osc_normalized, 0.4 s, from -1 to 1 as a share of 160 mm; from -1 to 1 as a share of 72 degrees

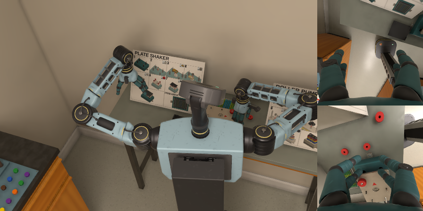R 412 -172 108, 0 -1 -100, -88 47 0, 38, tips 19 -27 131, 19 27 131, -19 26 131, -19 -27 131. L 379 347 345, 0 0 -100, 0 -100 0, 112, tips 19 66 131, 19 -66 131, -19 -66 131, -19 66 131. Base. Camera -830 -96 1638, 64 17 -75, 12 -98 -12

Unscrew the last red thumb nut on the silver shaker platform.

[0.212, 0.190, 0.124, -0.003, -0.003, -0.625, 0.32, 0.000, 0.000, 0.000, 0.000, 0.000, 0.000, 0.000, 0.000, 0.000, 0.000, 0.000, 0.000, 0.000, 0.000, 0.000, 0.000, 0.000, 0.000, -1.00, 0.000, 0.000, 0.000, 0.000, 0.000, 0.000, 0.000, 0.000, 0.000, 0.000, 0.000, 0.000, 0.000, 0.000, 0.000]
